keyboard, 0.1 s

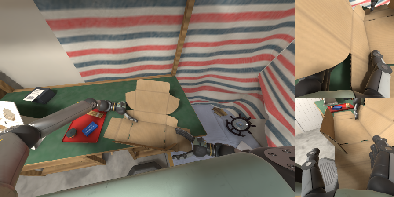R 166 594 165, -91 31 27, 29 0 96, 126, tips 0 -74 145, 23 73 147, 0 72 147, -23 73 147. L -76 598 391, 95 31 5, -6 34 -94, 64, tips 0 77 143, 23 -6 146, 0 -5 146, -23 -3 145. Base. Head -10 50. Camera 1379, 0 77 64, 100 0 0

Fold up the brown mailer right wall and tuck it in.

R> a13 r1 q2 L> z5
